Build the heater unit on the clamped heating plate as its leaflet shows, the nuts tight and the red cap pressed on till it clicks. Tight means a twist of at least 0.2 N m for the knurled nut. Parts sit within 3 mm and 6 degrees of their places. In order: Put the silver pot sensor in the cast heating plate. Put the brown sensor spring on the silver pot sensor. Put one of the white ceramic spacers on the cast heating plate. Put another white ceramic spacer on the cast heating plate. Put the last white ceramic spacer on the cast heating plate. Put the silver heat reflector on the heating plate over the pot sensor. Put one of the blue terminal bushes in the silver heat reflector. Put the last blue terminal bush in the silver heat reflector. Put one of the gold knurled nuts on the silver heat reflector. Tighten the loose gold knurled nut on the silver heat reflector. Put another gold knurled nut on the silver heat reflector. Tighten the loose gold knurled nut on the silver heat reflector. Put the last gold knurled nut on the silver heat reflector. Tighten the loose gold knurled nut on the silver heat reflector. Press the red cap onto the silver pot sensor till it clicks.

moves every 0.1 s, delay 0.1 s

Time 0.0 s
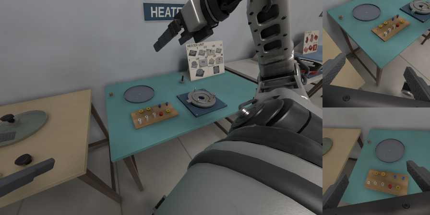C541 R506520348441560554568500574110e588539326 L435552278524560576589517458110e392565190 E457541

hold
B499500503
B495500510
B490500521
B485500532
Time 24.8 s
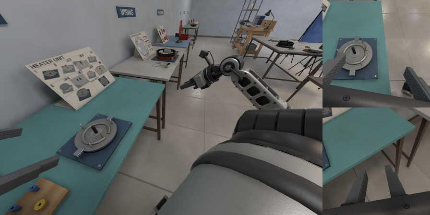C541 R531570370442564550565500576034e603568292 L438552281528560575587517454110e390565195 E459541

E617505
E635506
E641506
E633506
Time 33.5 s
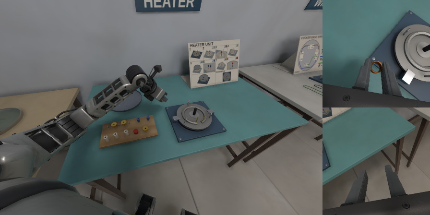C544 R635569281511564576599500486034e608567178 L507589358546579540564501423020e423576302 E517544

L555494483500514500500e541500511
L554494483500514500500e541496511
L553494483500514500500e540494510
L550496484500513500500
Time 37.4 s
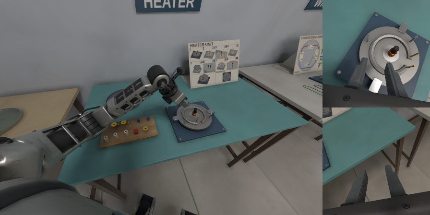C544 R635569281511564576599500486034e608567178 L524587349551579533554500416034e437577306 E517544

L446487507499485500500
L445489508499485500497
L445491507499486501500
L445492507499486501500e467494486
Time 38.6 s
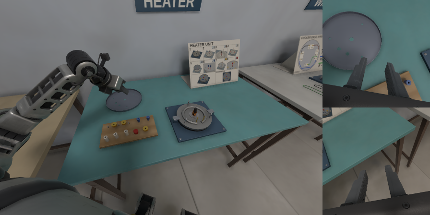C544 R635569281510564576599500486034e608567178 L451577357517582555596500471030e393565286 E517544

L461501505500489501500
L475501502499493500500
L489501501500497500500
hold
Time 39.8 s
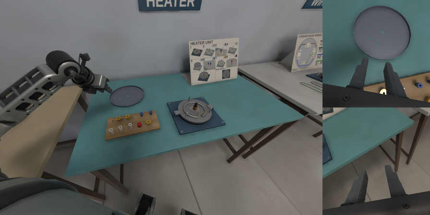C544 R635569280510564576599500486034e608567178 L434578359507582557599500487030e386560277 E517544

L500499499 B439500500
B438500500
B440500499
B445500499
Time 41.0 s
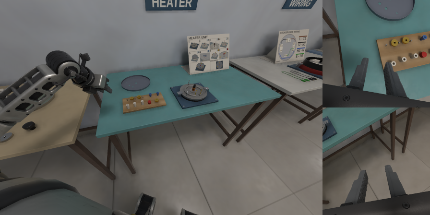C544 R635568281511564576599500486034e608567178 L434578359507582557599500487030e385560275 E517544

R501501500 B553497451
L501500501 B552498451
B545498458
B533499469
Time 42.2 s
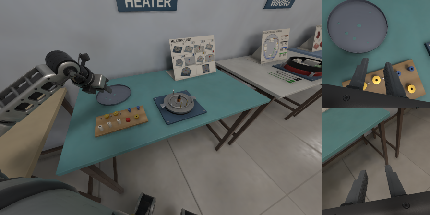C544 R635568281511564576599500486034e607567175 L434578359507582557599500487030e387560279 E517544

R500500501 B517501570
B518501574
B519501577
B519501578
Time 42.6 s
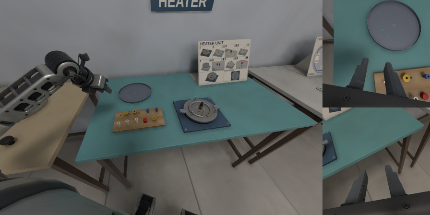C544 R635569281511564576599500486034e607566174 L433578359507582557599500487030e387560279 E517544

B519501577
B518501573
B517501568
B515501562
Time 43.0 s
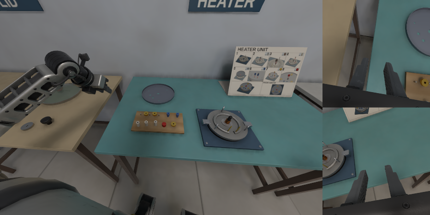C544 R635569281511564576599500486034e608566179 L433578359507582557599500487030e386560277 E517544

B513501554
B510501544
R500500499 B508500533
L501499500 B505500522
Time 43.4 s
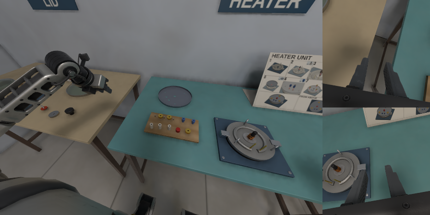C544 R635569281511564576599500486034e608566177 L433578359507582557599500487030e386560278 E517544

B502500510
R500500498 L501500500
hold
hold
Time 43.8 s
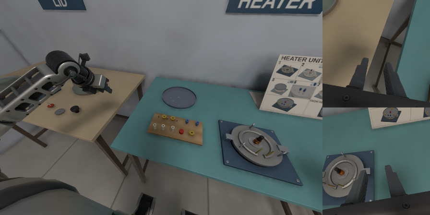C544 R635569280511564576599500486034e608567178 L434578359507582557599500487030e386560278 E517544

hold
R490507494501494498500
R479514488503487497500
R474518485504484497500
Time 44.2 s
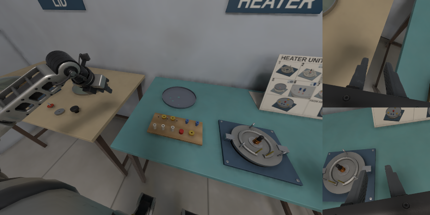C544 R632571279507563577600498492034e606568177 L434578359507582557599500487030e386560278 E517544

R473519486503483496500
R471519487503483496500
R470518488503483496500
R468517491503482496500
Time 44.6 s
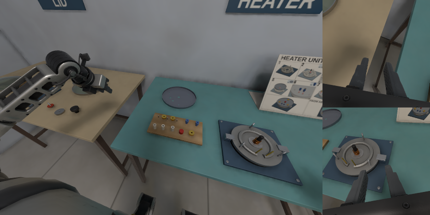C544 R620579273491559580598493517034e595575171 L434578359507582557599500487030e386560278 E517544

R467516495504482496500
R466515498504483496500
R465514500503483496500
R463513503503483496500
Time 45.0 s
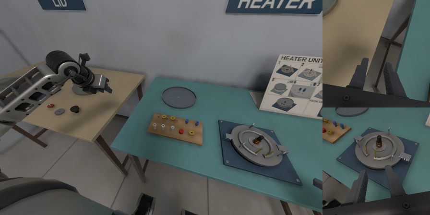C544 R605585271474556579590485541034e586579169 L434578359507582557599500487030e386560278 E517544

R462512507503483496500
R460512511501484497500
R458512513498486497500
R456511517495490497500
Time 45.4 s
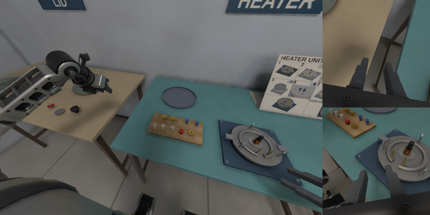C544 R588591274458556572576479561034e585580170 L434578359507582557599500487030e386560278 E517544

R455509521493493497500
R455508525492495498500
R455507527492495498500
R457506528492495498500e526512555
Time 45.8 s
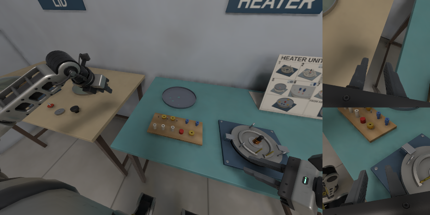C544 R568595284453564561568483571034e596581179 L434578359507582557599500487030e386560278 E517544

R458504529492496497500e514518565
R459503531493496498500e500522569
R459502533493496498500e489522571
R459501534493496498500e481518571
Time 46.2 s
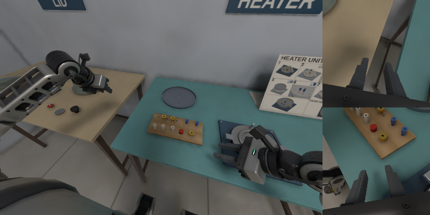C544 R550597296452572550563489577034e602588205 L434578359507582557599500487030e386560278 E517544

R460500535494496498500e476512567
R460500534494496499500
R461500534494496499500
R462500533494497498500
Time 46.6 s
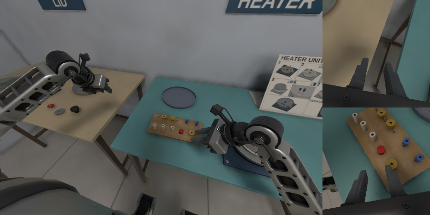C544 R532598311451578539557495582034e592594234 L434578359507582557599500487030e386560278 E517544

R464500531495497498500
R471500525496497499500
R480500518497498500500e480495522
R490500509
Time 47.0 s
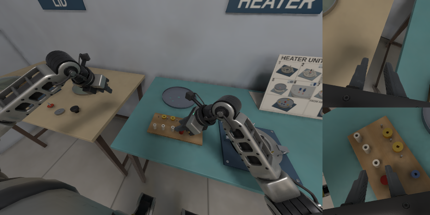C544 R518598323452582531553499585034e581591254 L434578359507582557599500487030e386560278 E517544

R497499503500500500500
hold
hold
R497508501
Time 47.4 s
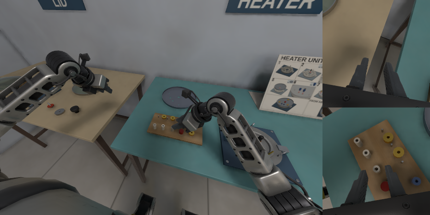C544 R516598325452582530553500585034e578590257 L434578359507582557599500487030e386560278 E517544

R495515501
R494517502
R495515502
R496513502
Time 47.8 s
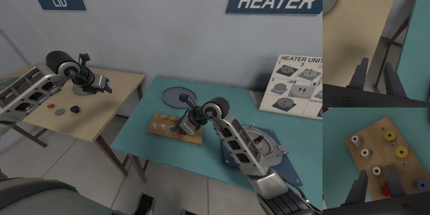C544 R515603325451582530553500585034e577591256 L434578359507582557599500487030e386560278 E517544

R497511502
R498507502
R499505501
hold
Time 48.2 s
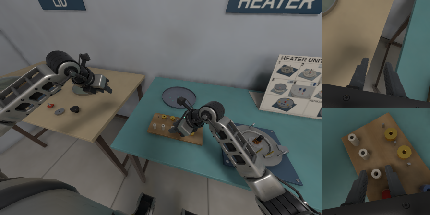C544 R513608326451582530553500585034e576592255 L434578359507582557599500487030e386560278 E517544

hold
R500500500500501500476
hold
hold
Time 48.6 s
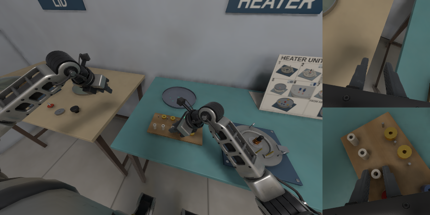C544 R513608326452582531553500585025e576593254 L434578359507582557599500487030e386560278 E517544

hold
hold
R500500500500500500495
R500500500500500500504
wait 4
R501487500
R503475500
R514473500500504500500e504495506
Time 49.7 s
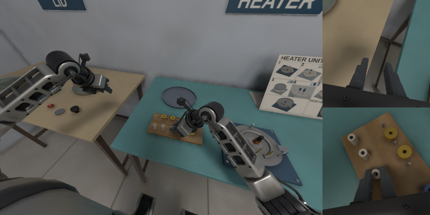C544 R513606326452582531554500584015e576592255 L434578359507582557599500487030e386560278 E517544

R527478501500509500500
R541485501500513500500
R549490501500516500500
R553493500499517500500
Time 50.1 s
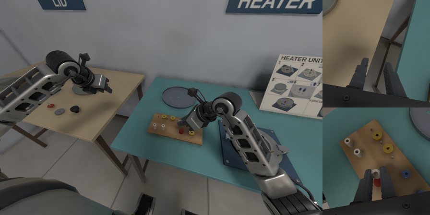C544 R524596326456582536563500578015e581590255 L434578359507582557599500487030e386560278 E517544

R554492501500517500500e520499483
R554492501500517500500e517499483
R554493500500517500500e518497484
R554493500500517500500e518495485
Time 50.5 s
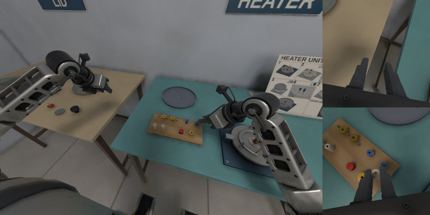C544 R547593327466582546581500559015e590590247 L434578359507582557599500487030e386560278 E517544

R554493500500517500500e517495487
R554493500499517499500e515494488
R554492500500517499500e514493490
R555492500500518500500e514493490
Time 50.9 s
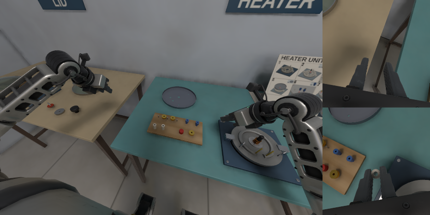C544 R571590327479582553593501537015e598588241 L434578359507582557599500487030e386560278 E517544

R554493500500518500500e513493492
R552493500500517500500e512492494
R548495499500515499500e510493494
R534505499500510499500
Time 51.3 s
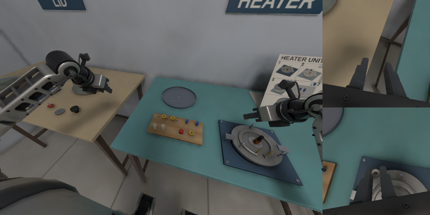C544 R594586327493582557599501511015e603584238 L434578359507582557599500487030e386560278 E517544

R518514500500506500500
R507512500
R502504500
hold
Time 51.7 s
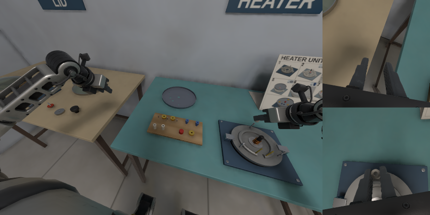C544 R604590327499582557600501501015e604584235 L434578359507582557599500487030e386560278 E517544

hold
R499502499
R499503499
R500506500
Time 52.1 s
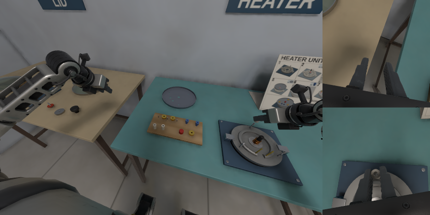C544 R604591326499582557600501501015e604585234 L434578359507582557599500487030e386560278 E517544

R500508500
R500511500
R500512500
R500513500
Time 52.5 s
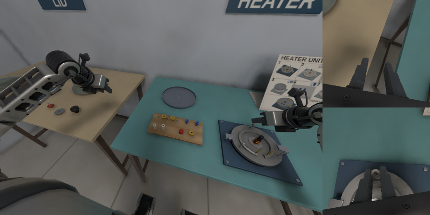C544 R604594326499582557600501501015e604586233 L434578359507582557599500487030e386560278 E517544

R500515500
R500514500
R500513500
R500509500
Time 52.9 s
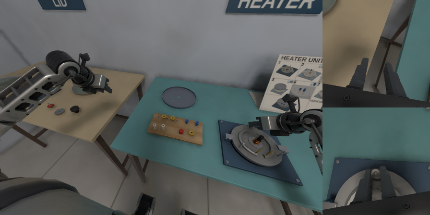C544 R604600326499582557600501501015e603587231 L434578359507582557599500487030e386560278 E517544

R500506500
R500503500
hold
hold
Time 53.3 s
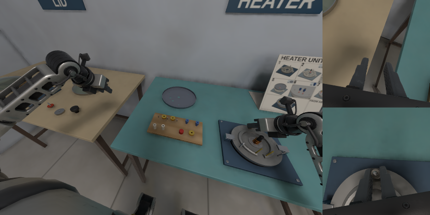C544 R604603326499582557600501501015e602588230 L434578359507582557599500487030e386560278 E517544

R500500500500500500515
R500500500500500500513
hold
hold
R500498500
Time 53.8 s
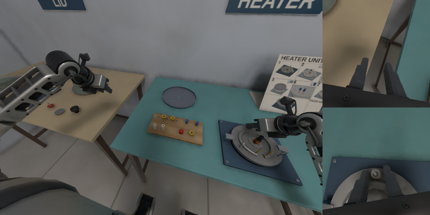C544 R604603326499582557600501501028e602588229 L434578359507582557599500487030e386560278 E517544

R500487500e500498506
R499475500e503495510
R495470500e505493513
R489470500500499500504e504492514
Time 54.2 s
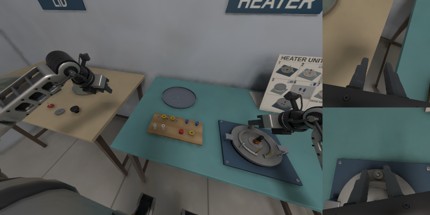C544 R604597326499582557600500501028e603587232 L434578359507582557599500487030e386560278 E517544

R474476501500492500500e500495514 L500500500
R460484501500486500500e496498514
R450491501500483500500e493501514
R446493501500483500500e490502515
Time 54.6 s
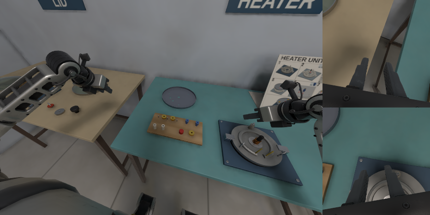C544 R593587327493582557599500511032e603585237 L434578359507582557599500487030e386560278 E517544

R444496501500483500500e488503517
R444498501500483500500e486504517
R444501501500484500503e484504517
R445503500500485501500e482504516
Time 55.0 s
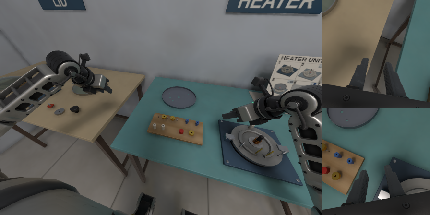C544 R567585327478582553592500539033e598586244 L434578359507582557599500487030e386560278 E517544

R447505500500485501497e482505515
R449507500500484500500e482504514
R450509500500483500500e482503513
R450510500500482501500e482503512
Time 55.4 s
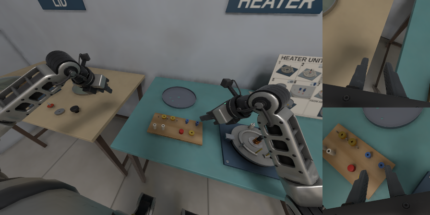C544 R544588327466582546581500559032e590588251 L434578359507582557599500487030e386560278 E517544

R450512499500482501500e480503512
R449513499500482500500e479503512
R448515499500482500505e477502513
R450515499501483501500
